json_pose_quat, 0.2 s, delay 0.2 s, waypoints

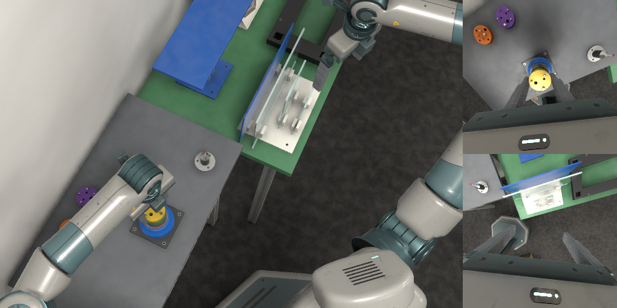R 457 -416 301, 0 0 -100, 0 -100 0, 128. L 514 122 127, 0 0 -100, 10 -99 0, 57. Base. Camera 173 246 1373, 25 -28 -93, -65 -75 5
{"right": {"position": [0.457, -0.416, 0.301], "rotation": [0.001, -1.000, 0.000, 0.001], "gripper": 0.128}, "left": {"position": [0.514, 0.122, 0.127], "rotation": [0.001, 0.999, 0.052, -0.001], "gripper": 0.057}, "base": [0.000, 0.000, 0.000]}

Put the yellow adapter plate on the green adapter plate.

{"right": {"position": [0.456, -0.416, 0.301]}, "left": {"position": [0.514, 0.122, 0.115], "rotation": [0.001, 0.998, 0.059, -0.001], "gripper": 0.046}, "base": [0.000, 0.001, 0.000]}
